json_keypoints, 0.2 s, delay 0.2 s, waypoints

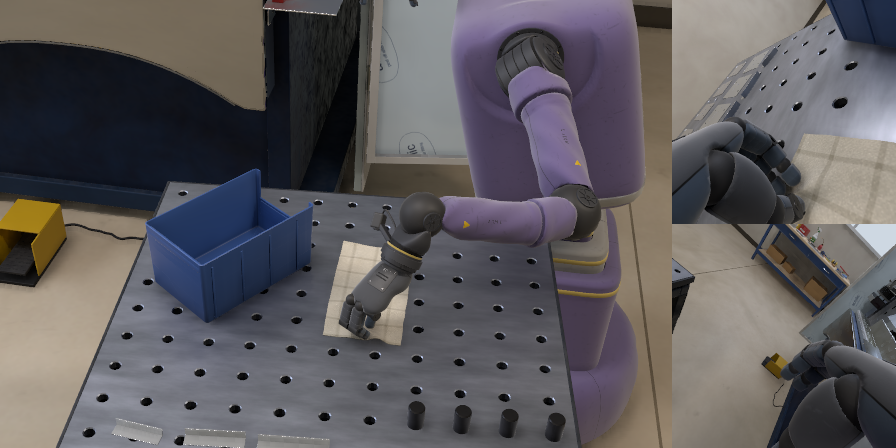R 412 36 1049, 0 0 -100, 100 0 0, 83, tips 17 -11 104, 26 92 107, 7 92 107. L 341 759 815, 2 -2 -100, -54 -84 0, 7, tips 17 -28 105, 26 -51 106, 7 -51 106. Camera 217 1809 1815, 13 -79 -60, -98 -18 2
{"right": {"points": [411.9, 36.3, 1168.7, 360.4, 36.1, 1048.8, 463.0, 36.1, 1048.7], "thumb": [16.7, -10.7, 104.2], "index": [26.3, 91.7, 106.6], "middle": [7.2, 91.7, 106.6]}, "left": {"points": [338.6, 760.7, 935.1, 333.6, 747.4, 815.1, 348.3, 770.3, 815.1], "thumb": [17.2, -28.1, 105.2], "index": [26.3, -50.9, 105.7], "middle": [7.2, -50.9, 105.7]}}

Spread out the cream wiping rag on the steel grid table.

{"right": {"points": [412.2, 36.8, 1168.6, 360.8, 36.6, 1048.6, 463.4, 36.6, 1048.5]}, "left": {"points": [341.2, 820.1, 934.0, 334.4, 806.2, 814.2, 349.7, 830.2, 813.9], "thumb": [17.1, -28.6, 105.2], "index": [26.3, -51.4, 105.4], "middle": [7.2, -52.4, 106.5]}}
